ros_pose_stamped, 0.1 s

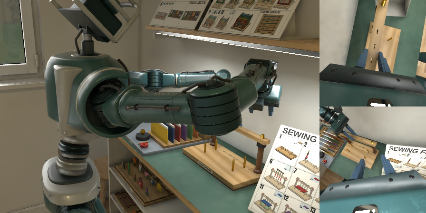R 520 -236 326, 54 46 -71, 65 -76 1, 47. L 624 14 173, 5 -50 -87, -99 -10 0, 29. Base. Camera -128 -950 615, 37 88 -30, 92 -38 2
right_pose: {position: {x: 0.5200, y: -0.2364, z: 0.3262}, orientation: {x: -0.866, y: -0.324, z: -0.359, w: 0.131}}
right_gripper: {position: 0.0468}
left_pose: {position: {x: 0.6245, y: 0.0140, z: 0.1726}, orientation: {x: 0.718, y: -0.646, z: 0.191, w: 0.175}}
left_gripper: {position: 0.0292}
base: {forward: 0.0000, left: 0.0000, turn_left: 0.000}

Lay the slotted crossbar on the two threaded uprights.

right_pose: {position: {x: 0.5200, y: -0.2365, z: 0.3265}, orientation: {x: -0.866, y: -0.324, z: -0.359, w: 0.131}}
left_pose: {position: {x: 0.6244, y: 0.0140, z: 0.1696}, orientation: {x: 0.718, y: -0.646, z: 0.192, w: 0.174}}
left_gripper: {position: 0.0012}
base: {forward: 0.0000, left: 0.0001, turn_left: 0.000}
